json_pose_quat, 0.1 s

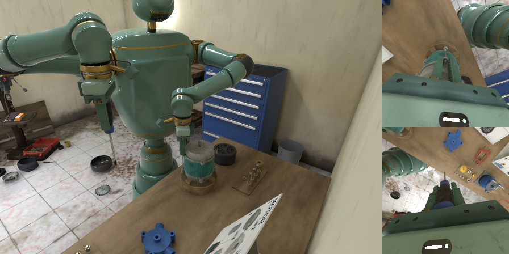R 424 -332 413, 0 0 -100, 87 -49 0, 29. L 347 -49 177, 1 -2 -100, -88 48 -2, 14. Base. Camera 971 -456 676, -72 52 -47, 58 82 1
{"right": {"position": [0.424, -0.332, 0.413], "rotation": [0.001, -0.864, -0.503, -0.002], "gripper": 0.029}, "left": {"position": [0.347, -0.049, 0.177], "rotation": [0.000, 0.511, -0.860, 0.010], "gripper": 0.014}, "base": [0.000, 0.000, 0.000]}

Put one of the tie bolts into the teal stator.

{"right": {"gripper": 0.019}, "left": {"position": [0.348, -0.050, 0.177], "gripper": 0.020}}
